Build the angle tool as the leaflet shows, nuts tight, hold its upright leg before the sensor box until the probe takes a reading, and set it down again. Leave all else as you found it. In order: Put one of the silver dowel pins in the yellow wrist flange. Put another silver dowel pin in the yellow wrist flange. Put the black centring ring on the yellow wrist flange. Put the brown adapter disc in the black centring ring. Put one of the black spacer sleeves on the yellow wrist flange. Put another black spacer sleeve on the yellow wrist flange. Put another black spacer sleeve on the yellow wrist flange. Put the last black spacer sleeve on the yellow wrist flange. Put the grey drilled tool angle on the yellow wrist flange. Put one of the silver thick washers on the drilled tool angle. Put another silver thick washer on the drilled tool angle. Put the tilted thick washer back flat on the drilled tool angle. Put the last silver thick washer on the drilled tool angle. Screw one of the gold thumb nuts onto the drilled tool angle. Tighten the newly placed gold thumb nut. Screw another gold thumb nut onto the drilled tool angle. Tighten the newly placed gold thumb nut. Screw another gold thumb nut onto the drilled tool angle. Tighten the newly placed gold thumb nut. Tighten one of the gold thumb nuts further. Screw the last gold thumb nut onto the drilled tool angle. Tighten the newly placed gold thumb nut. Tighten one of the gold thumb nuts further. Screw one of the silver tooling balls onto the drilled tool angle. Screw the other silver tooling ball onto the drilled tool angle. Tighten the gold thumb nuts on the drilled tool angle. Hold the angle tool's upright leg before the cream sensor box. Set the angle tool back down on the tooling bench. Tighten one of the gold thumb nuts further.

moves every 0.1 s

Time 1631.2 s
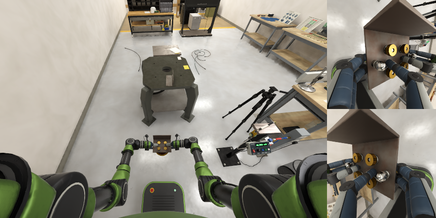C551 R508739335440579513580559509025t500480646i512525648m488518647e554658257 L482738334559579518581441494027t500518645i512470649m488478648e443658251 E500552

B527519450
Rm500488497 B532522442
B536524434
B539526428
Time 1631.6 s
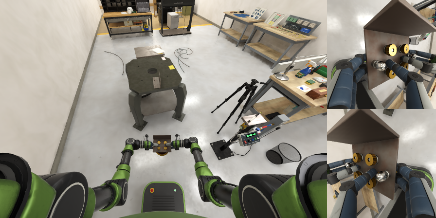C551 R508739334440579513580559508024t500480646i512525648m488518647e555658255 L483738334559579518581441494027t500518645i512470649m488478648e444658248 E500552

B542527422
B545529418
B546530415
Rm500488496 B547531414
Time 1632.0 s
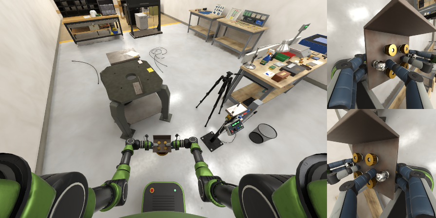C551 R508739334440579513580559508024t500480646i512525648m488518647e555658255 L483738334559579518581441494027t500518645i512470649m488478648e444658247 E500552

B547530415
Rm500487496 B546530417
Rm500495499 Li500511497 B544528420
Ri500493498m500498499 Li500512497 B541527424
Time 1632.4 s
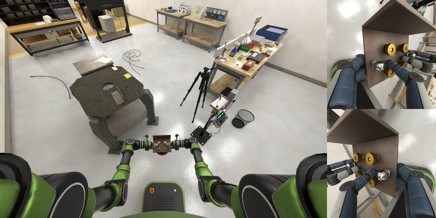C551 R508739334440579513580560507021t500482645i512523648m488516647e555658255 L483738333560578519580440494026t500518645i512472649m488478648e444658250 E500552

Rm500499499 Li500512497 B538525430
Rm500498499 B534523437
Rm500497499 B529520445
Rm500497500 B524517454
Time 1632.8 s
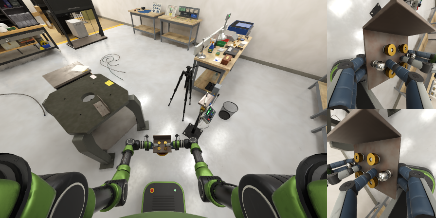C551 R508739333440579513580560508024t500482645i512525649m488520647e555658254 L483738333560578518580440494025t500518645i512473649m488479648e444658248 E500552

B519514464
B514510475
B507505486
Ri500491498m500496500 Li500512497
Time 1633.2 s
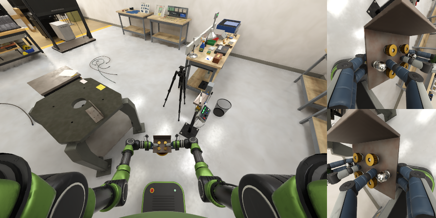C552 R508739333440579513580560508025t500481646i512526648m488520647e555658254 L483738333559578518580441494026t500518645i512471649m488478648e444658249 E500552

Rm500495500 B500501499
Li500512497 B501501499
Rm500495499 B502501497
Rm500494499 B502501496
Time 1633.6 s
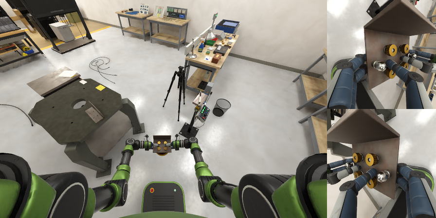C551 R508739334440579513580559509025t500481646i512526649m488520647e554658256 L483738334559579518580441494027t500518645i512471649m488478648e443658251 E500552

B503502495
Rm500493499 B503503494
B504503493
B504503492
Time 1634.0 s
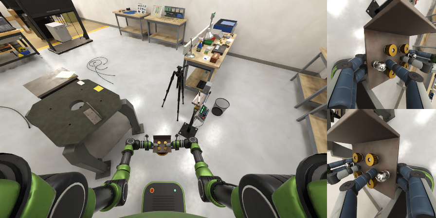C551 R508739334440579513580559508025t500481646i512526649m488520647e554658255 L483738333559579518581441494027t500518645i512471649m488478648e443658250 E500552

Rm500492499 B505503492
B505504491
Rm500491499 B505504490
B506504488
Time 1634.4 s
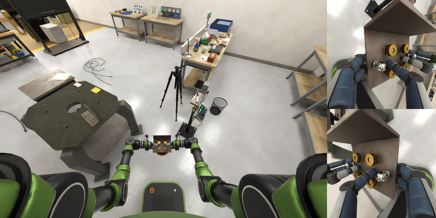C551 R508739334440579513580559508025t500481646i512526649m488519647e554658255 L483738334559579518581441494027t500518645i512471649m488478648e443658251 E500552

B506505487
Rm500490498 B507505487
B507506487
B508505486
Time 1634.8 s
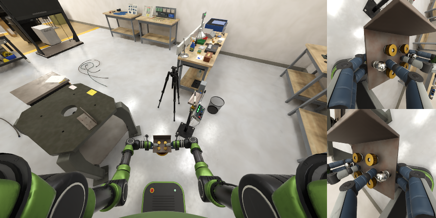C551 R508739334440579513580559508024t500481646i512526649m488519647e554658255 L483738334559579518581441494027t500518645i512471649m488478648e443658250 E500552

Rm500490498 B508506485
Rm500489498 B508506484
R500496499 B508507484
Rm500489497 B509506484
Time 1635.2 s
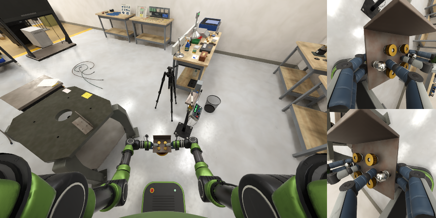C551 R508739334440579513580559508024t500481646i512525649m488519647e554658255 L483738334559579518581441494027t500518645i512471649m488478648e443658250 E500552

B509506483
Rm500489497 B509506483
B509507482
Rm500488497 B509507482
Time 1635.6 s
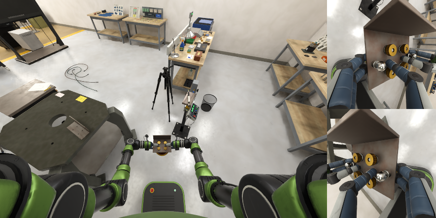C551 R508739334440579513580559508024t500481646i512525649m488518647e554658255 L483738334559579518581441494027t500518645i512470649m488478648e443658250 E500552

B509507482
B509507483
Rm500488496 B510507482
B510507482
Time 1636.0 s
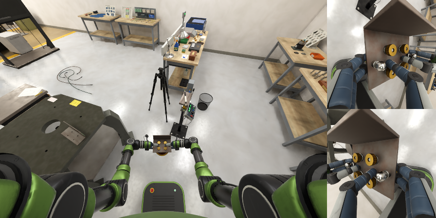C551 R508739334440579513580559508024t500481646i512525648m488518647e555658255 L483738334559579518581441494026t500518645i512471649m488478648e443658250 E500552

B510507482
Ri500493498m500496499 B509507482
Ri500493498m500499500 Li500512497 B509507482
Rm500499500 Li500512497 B509507483
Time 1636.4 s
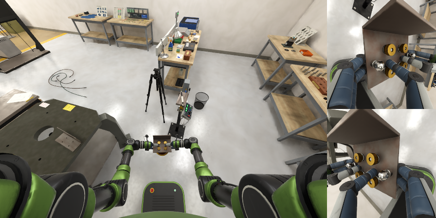C551 R508739334439578513580560508023t500482645i512524648m488519647e554658255 L483738333560578519580440494026t500519645i512473649m488478648e443658250 E500552

Rm500498499 B509507483
Rm500497499 B509506483
Rm500497499 B508506484
B508506485
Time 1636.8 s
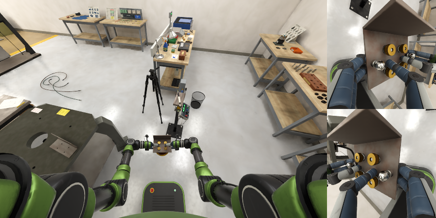C551 R508739334439578513579560508024t500482645i512525649m488521647e555658255 L483738333560578518580440494025t500518645i512473649m488479648e443658250 E500552

B508506485
B508506485
B507505486
B507505487
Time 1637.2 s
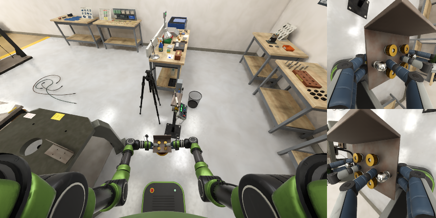C551 R508739334440579513580560508025t500481646i512526649m488520646e555658255 L483738333559578518580441494026t500518645i512472649m488479648e443658250 E500552

Rm500496500 Li500512497 B507505488
Ri500491498 Li500511497 B506505488
Rm500495500 B505504489
B505504490
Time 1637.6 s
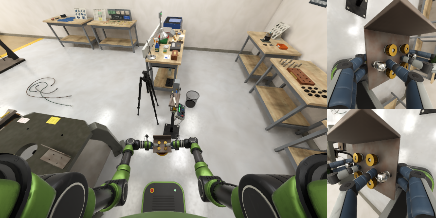C551 R508739334440579513580559509025t500481646i512526649m488520646e554658255 L483738333559579518580441494026t500518645i512471649m488479648e443658251 E500552

B505504491
Rm500494500 B505503492
B504502493
Rm500493500 B503502494
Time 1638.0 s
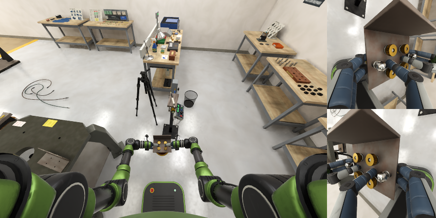C551 R508739334440579513580559509025t500481646i512526649m488519647e555658255 L483738333559579518580441494026t500518645i512471649m488479648e443658250 E500552

B502502494
B502502495
Rm500493499 B502502497
Rm500492499 B501501498
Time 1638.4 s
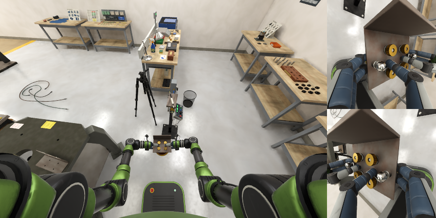C551 R508739334440579513580559509025t500481646i512526649m488519647e554658255 L483738334559579518581441494026t500518645i512471649m488479648e443658251 E500552

hold
B501500499
Rm500492499 B502501498
B502502496
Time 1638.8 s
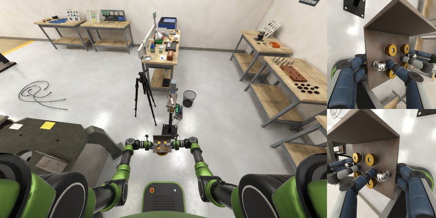C551 R508739334440579513580559509024t500481646i512526649m488519647e554658256 L483738334559579518581441494026t500518645i512471649m488478648e443658251 E500552

Rm500491499 B503503493
B505504491
Rm500491498 B506504489
B507505488
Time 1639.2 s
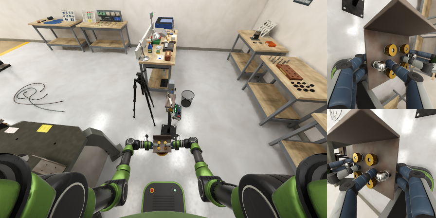C551 R508739334440579513580559509024t500481646i512525649m488518647e555658255 L483738334559579518581441494026t500518645i512470649m488478648e443658251 E500552

Rm500491498 B507505486
B508506485
Rm500490498 B508506484
B509507483
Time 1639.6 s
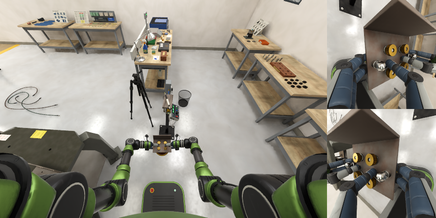C551 R508739334440579513580559508024t500480646i512525649m488518647e554658255 L483738334559579518581441494027t500518645i512470649m488478648e443658250 E500552

Rm500490497 B509507483
B509507483
B509506484
B508506484
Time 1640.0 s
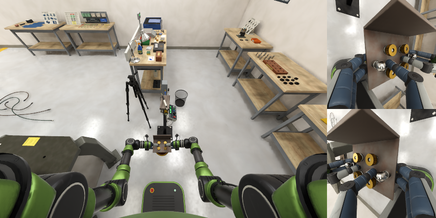C551 R508739334440579513580559508024t500481646i512525649m488518647e555658255 L483738334559579518580441494027t500518645i512470649m488478648e443658250 E500552

B508505485
Rm500490497 B507505487
B506504489
Rm500489497 B504504491
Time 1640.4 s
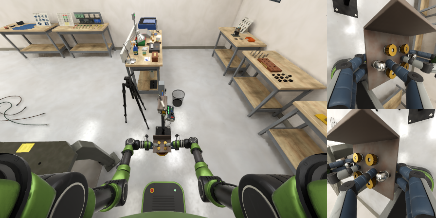C551 R508739334440579513580559508024t500481646i512525649m488518647e554658255 L483738333559579518581441494027t500518645i512470649m488478648e443658250 E500552

B504503492
B503502495
B502501497
hold
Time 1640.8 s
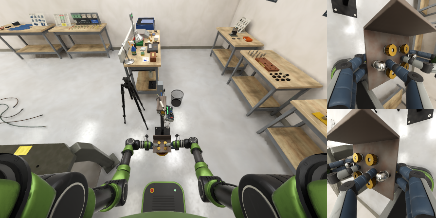C551 R508739334440579513580559508024t500481646i512525649m488518647e555658255 L483738333559579518581441494027t500518645i512470649m488478648e443658251 E500552

Rm500489496
hold
Rm500493498
Ri500493498m500499500 Li500512497
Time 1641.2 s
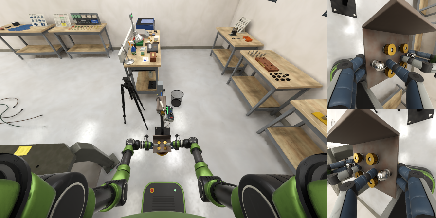C551 R508739334440579513580560508021t500482645i512523648m488516646e554658255 L483738333559578518580440495026t500518645i512472649m488478648e443658251 E500552

Ri500493498m500499500 Li500512497
Rm500498500
Rm500497499
Rm500497499
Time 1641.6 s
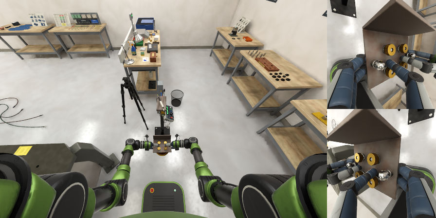C551 R508739334439578513579560508024t500482645i512525649m488521647e554658255 L483738333560578518580440494025t500519645i512473649m488479648e443658251 E500552

hold
hold
R500499498500500500500 L500499498500500500500
hold
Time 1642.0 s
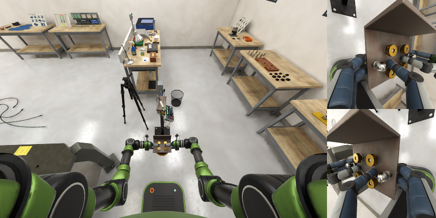C551 R508739334439578513579561508025t500482646i512527649m488520646e554658256 L483738334560578518580440495026t500518645i512472649m488479648e443658251 E500552

Rm500496500 Li500512497
Ri500490498
Rm500495500 Li500512497
Rm500494500
R500498499i500490498 L501499498
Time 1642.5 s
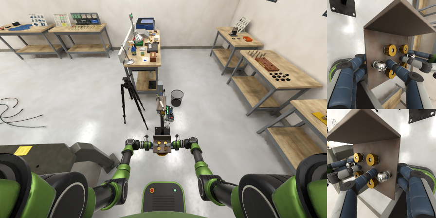C551 R508740334438578512579561507025t500482646i512527649m488520647e554658256 L483739333560578518579439495027t500518645i512471649m488478648e443658252 E500552

R500505499m500493500e500509499 L501506498e500509499
R500515499e500518499 L501515498e500518499
R499524499m500492500e500526500 L501524499e500526500
R499528499m500492499e500528501 L501528499i500512498e500529501
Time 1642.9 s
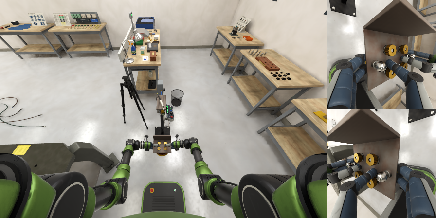C551 R508740334438578512579561507025t500481646i512526649m488520647e554656257 L483740333560578518579439495027t500518645i512470649m488478648e443657252 E500552

R499527500m500491499e500529500 L501527499e500529500
R499522499e500530496 L501522498e501529496
Rm500490499 L501512498
R499504498 Lm500507498
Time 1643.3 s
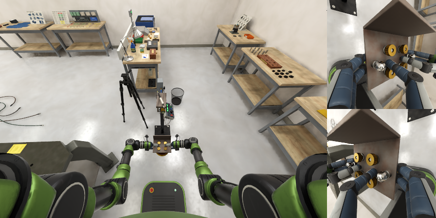C551 R508740333438578512579561507024t500481646i512526649m488519647e554657256 L483739333560578518579439495027t500518645i512470649m488477648e443658252 E500552

Rm500490498 L501498498m500508498
Rm500490498
Rm500489498 Lm500506499
hold
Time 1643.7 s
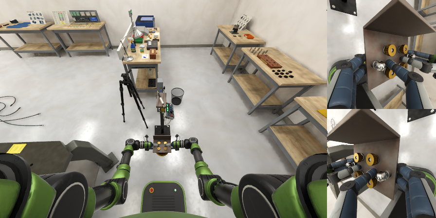C551 R508740334438578513579561507024t500481646i512526649m488519647e554658257 L483739334560578518579439495027t500518645i512470649m488477647e443658252 E500552

hold
Rm500489497 B502500500
R499496499 L501496498 B510501499
Rm500488497 Lm500507499 B521501498
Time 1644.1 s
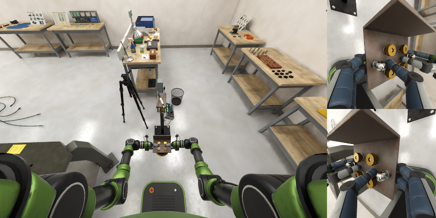C551 R508740335438578513579561508023t500481646i512526649m488518647e554658258 L483739335560578518579439495027t500518645i512470649m488477648e443658253 E500552

Lm500508498 B533502497
Lm500509498 B542502497
Lm500510498 B550503496
Rm500488497 Lm500507499 B555503495
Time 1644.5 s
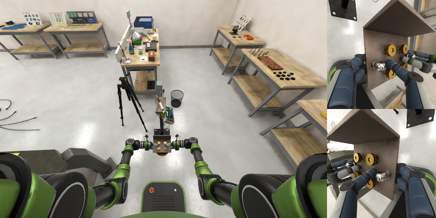C551 R508740334439578513579561507023t500482646i512525649m488518647e554658258 L483739334560578518579439495027t500518645i512470649m488478647e443658253 E500552

Rm500488496 Lm500506499 B557503495
Lm500505499 B555503496
Lm500506499 B550503496
Rm500495499 Lm500507498 B543503496
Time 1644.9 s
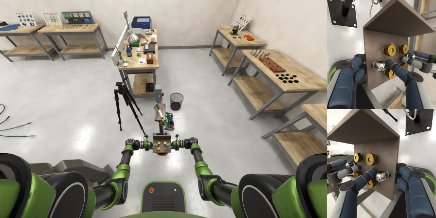C552 R508740333439578513579561507022t500482646i512525648m488517647e555657253 L483739333560578518579439495027t500518645i512470649m488478647e443658248 E500552

Rm500498500 Lm500508498 B534502497
Rm500499500 Lm500509498 B524501498
Lm500506499 B512500499
Lm500505499
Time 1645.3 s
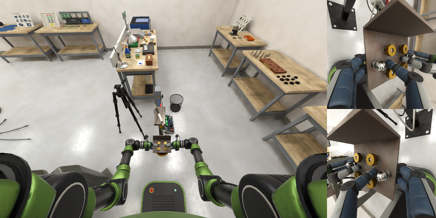C552 R508740332439578513579561507023t500483645i512526649m488519647e555658254 L483739332560578518579439495027t500518645i512470649m488478647e443658250 E500552

Rm500497499
hold
Rm500496499
hold
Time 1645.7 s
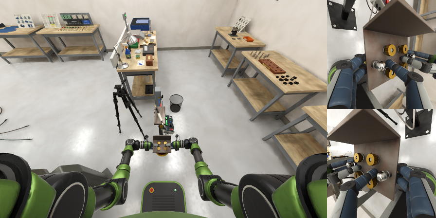C551 R508740334438578513579561507023t500483645i512527649m488519647e554658257 L483739334560578518579439495027t500518645i512470649m488478647e443658253 E500552

Rm500495499
hold
Rm500494499
hold
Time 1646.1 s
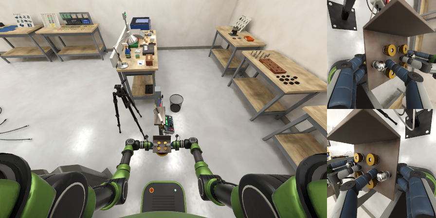C551 R508740334439578513579561507023t500483645i512527649m488519647e554658256 L483739333560578518579439495027t500518645i512470649m488478647e443658252 E500552

Rm500493499
hold
Rm500492499
hold
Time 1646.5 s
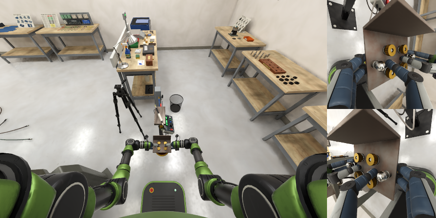C551 R508740334439578513579561507023t500483645i512527649m488519647e554658257 L483739334560578518579439495027t500518645i512470649m488478647e443658252 E500552

Rm500491499
hold
hold
Rm500491498
hold
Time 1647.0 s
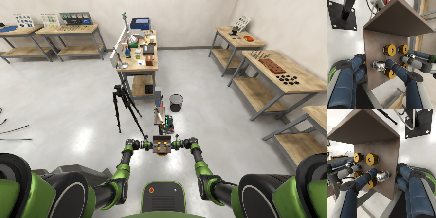C551 R508740334439578513579561507023t500482645i512526649m488519647e554658257 L483739334560578518579439495027t500518645i512470649m488478647e443658252 E500552

Rm500490498
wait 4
Rm500490497
Rm500489497 Lm500506499
Lm500507499
Lm500508498
Lm500509498
Lm500510498
Rm500489497 Lm500506499
Lm500505499
hold
Rm500488496
Lm500506499
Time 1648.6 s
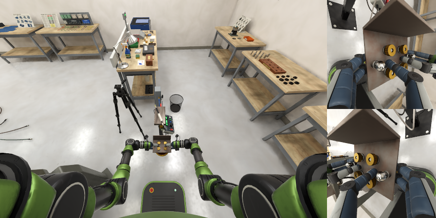C551 R508740334439578513579561507022t500482645i512526649m488518647e554658257 L483739334560578518579439495027t500518645i512469649m488478647e443658252 E500552

Rm500491497 Lm500507499
Rm500497499 Lm500508499
Rm500499500
Lm500509498
Lm500510498
Rm500497500 Lm500511497
hold
Rm500496500 Li500513497m500506499
Lm500504499
Rm500495500
Rm500495499
Rm500494499
hold
hold
Rm500493499
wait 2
Rm500492499
hold
Rm500492498 Lm500506499
